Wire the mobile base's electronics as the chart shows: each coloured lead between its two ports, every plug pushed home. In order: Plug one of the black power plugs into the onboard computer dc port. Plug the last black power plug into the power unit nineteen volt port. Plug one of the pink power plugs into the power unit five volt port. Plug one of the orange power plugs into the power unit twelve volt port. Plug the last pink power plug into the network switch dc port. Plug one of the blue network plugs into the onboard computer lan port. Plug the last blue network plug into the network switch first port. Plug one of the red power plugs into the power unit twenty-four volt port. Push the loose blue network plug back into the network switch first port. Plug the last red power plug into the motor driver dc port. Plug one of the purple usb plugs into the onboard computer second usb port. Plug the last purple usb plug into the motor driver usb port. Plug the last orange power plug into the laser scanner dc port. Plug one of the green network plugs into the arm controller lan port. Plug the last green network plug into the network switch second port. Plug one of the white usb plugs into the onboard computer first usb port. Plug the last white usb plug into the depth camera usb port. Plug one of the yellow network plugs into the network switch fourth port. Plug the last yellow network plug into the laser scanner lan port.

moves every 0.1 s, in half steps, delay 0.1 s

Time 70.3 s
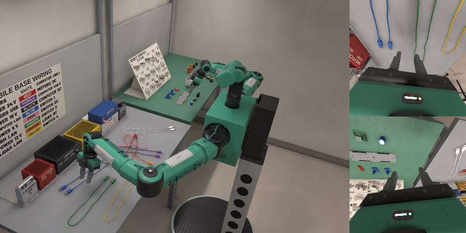C532 R549753746459591503493500400060e662721748 L416770523483595475581500442037e495718473

hold
hold
hold
L483510505
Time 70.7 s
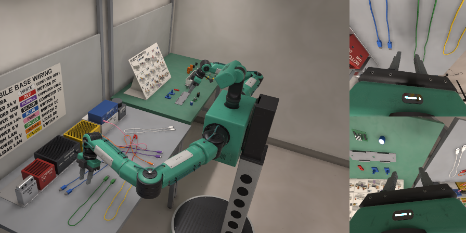C532 R549753746459591503493500400060e662721748 L416771522483596476581500442037e495718473

L458526509500498500500
R499498498 L435542515500496500500
L424544520
L437536516501498502500
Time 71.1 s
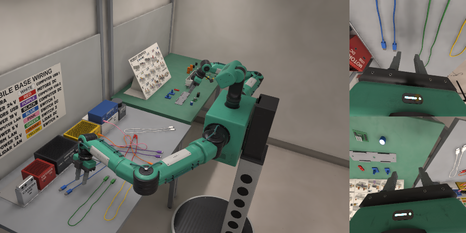C532 R549753746459591503493500400060e662721748 L408775524484596476582500443037e489719479

L458522509501498502500
L482508503
L496500500
hold
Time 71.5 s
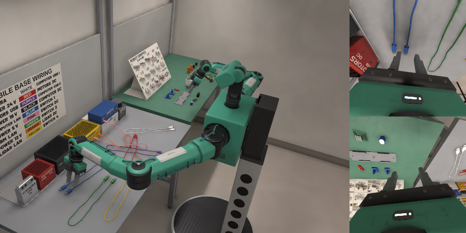C532 R549753746459591503493500400060e662721748 L398781527484596476583500444037e483721487

hold
L495514498500498500495
L491532495500498500492
L488542492e492506512
